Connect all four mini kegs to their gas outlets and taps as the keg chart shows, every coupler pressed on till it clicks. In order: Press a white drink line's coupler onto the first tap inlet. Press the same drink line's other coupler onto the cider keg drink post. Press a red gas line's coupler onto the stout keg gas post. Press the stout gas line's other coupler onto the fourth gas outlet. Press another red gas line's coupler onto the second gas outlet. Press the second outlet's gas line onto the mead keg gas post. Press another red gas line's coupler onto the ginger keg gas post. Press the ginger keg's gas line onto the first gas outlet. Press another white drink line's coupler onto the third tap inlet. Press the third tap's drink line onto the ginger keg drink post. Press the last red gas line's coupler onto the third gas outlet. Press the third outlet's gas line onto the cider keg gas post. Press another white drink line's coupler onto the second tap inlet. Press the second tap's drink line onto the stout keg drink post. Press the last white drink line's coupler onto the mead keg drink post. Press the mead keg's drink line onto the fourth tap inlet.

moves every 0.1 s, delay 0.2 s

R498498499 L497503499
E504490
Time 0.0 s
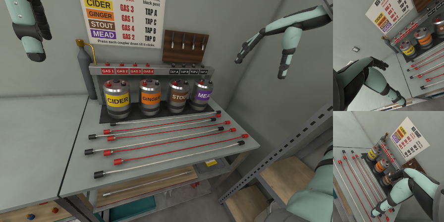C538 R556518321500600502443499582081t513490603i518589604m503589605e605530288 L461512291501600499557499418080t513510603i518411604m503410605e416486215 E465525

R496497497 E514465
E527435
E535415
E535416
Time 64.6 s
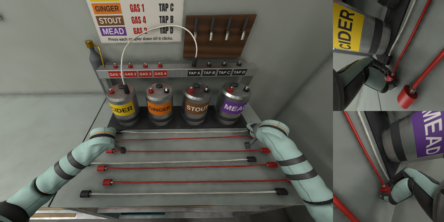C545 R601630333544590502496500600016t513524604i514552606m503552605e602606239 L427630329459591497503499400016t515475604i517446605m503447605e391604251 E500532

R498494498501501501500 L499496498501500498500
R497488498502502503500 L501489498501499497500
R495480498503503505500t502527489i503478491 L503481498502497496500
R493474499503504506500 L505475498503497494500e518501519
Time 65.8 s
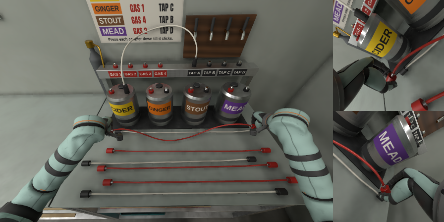C545 R594610333520597511515486598016t513524604i513552605m503552605e599607243 L434610329484598507517510402016t513475604i517447605m504446605e396607253 E500532

R489490498505505508500 L504492501505495490500
R489490499505505508500 L504492501505495491500
R489491500505505509500 L505493500505496491500e513499513
R488492500505505509500 L505494500505496490500
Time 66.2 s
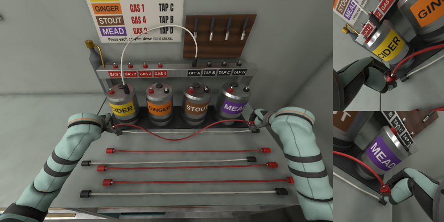C545 R589606334508598518524481595016t511524604i515552605m503553605e596609244 L437606331497599514526514404016t513475604i517447605m504446605e399609253 E500532

R488492499505505508500 L505493500505495490500
R487491499505505508500 L505492500505495491500
R487491500505505509500 L506493501505496491500
R487492500505505509500 L506494502505496490500
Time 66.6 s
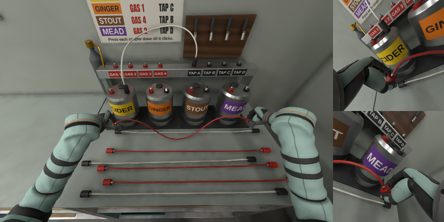C545 R585603334496597526535477591016t511524604i515552605m503553605e591612245 L440603332510597522535517408016t513475604i517447605m504446605e401610253 E500532

R486492499505505508500 L506494502505495490500
R485492498505505508500 L506493502505495491500
R485492499505505509500 L507492502505496490500
R485491500505505509500 L507491501505496490500
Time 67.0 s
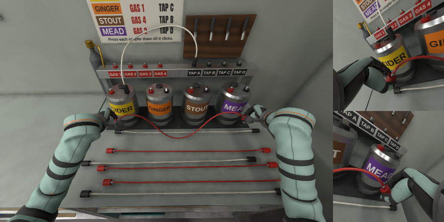C545 R579599335486593534545475586016t511524604i515552605m503553605e586614246 L444599333522593530544518412016t513475604i517447605m504446605e404612253 E500532

R484490501505505509500 L509489501505495490500
R483489501505505509500 L509488502505495491500e519497517
R482488501505505508500 L510486503505496491500
R482487501505505508500 L512484503505496491500
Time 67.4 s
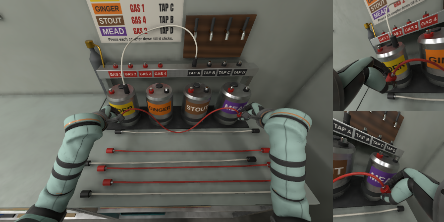C545 R573595336476587543556476580016t511524604i515551605m503553605e579616249 L449594335532586539552518417016t513475604i517447605m504446605e409614254 E500532

R480486501505505509500 L513483504505496491500
R478486501505505509500 L514483506505496491500
R476485502505505508500 L515483507504496491500
R474485503505505508500 L515481507504496492500e523489523
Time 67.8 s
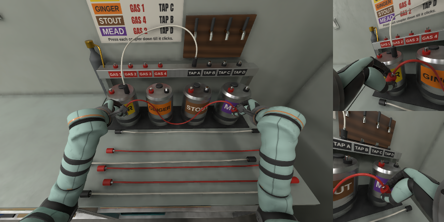C545 R564589338469580552565478573016t510524604i515551605m503553605e570617252 L456586338540578547560517422016t512475604i517447605m504446605e417613259 E500532

R473484503506505509500e492496510 L516480508505496492500
R471483501506505508500e501494509 L517479509505496491500
R470483501505505508500e502493511 L518477510505496491500t503474489i500518493e521482524
R468483502505504509500e504491513 L518475510505496491500e514477527
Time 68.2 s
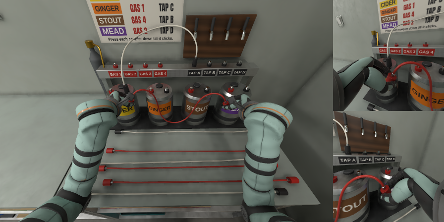C545 R553581340464571561573481565016t510524604i515551605m503553605e562616257 L464577343547569555567513427016t512475604i517447605m504446605e426610265 E500532

R466483503505504509500e508490514 L518475511505496491500e514475527
R466482503505505508500t505527490i501479491m500493498e510487516 L518474513505496491500t504471486i499520491m500511495e514473527
R466482503505505508500e509486517 L520473513505497491500t504468484i499522490m500512495e512469527
R466482504505505509500t506527489i500480491m500492497e507485517 L520473513504497492500t505466483i500523489m500513495e510467527
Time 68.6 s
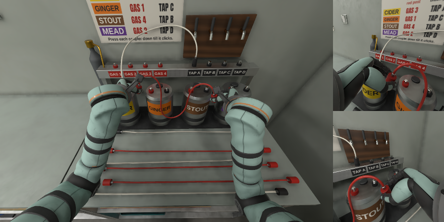C545 R539573342460560569580487558016t510524604i517551605m503553605e558612263 L473566349551559563573509432015t512475604i516447605m503446605e431603274 E500532

R469483503505504508500i496485494e504487515 L518475512504497492500m501512495e509467525
R473486501504503506500t507531486i497483492m500490496e507488513 L516479510504497493500
R480489500503502505500i501479490m501492497 L513484506503498495500t505466482i496520491
R487493499502501503500t505527489i501480491m501493498 L510489501502499497500t504471486i496515493m500511495
